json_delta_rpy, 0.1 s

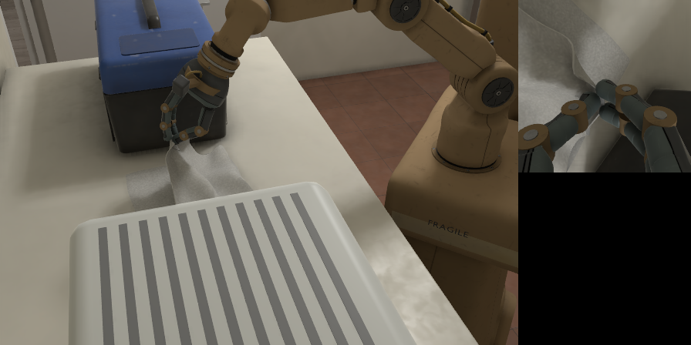R 397 -388 95, 36 -42 -83, 1 -89 46, 0, tips 0 -10 123, 10 1 124, -10 2 123. Camera 963 106 567, -69 -41 -60, -50 86 -2

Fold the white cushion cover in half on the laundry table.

{"arm": {"position": {"x": 0.7, "y": -4.2, "z": -2.9}}}
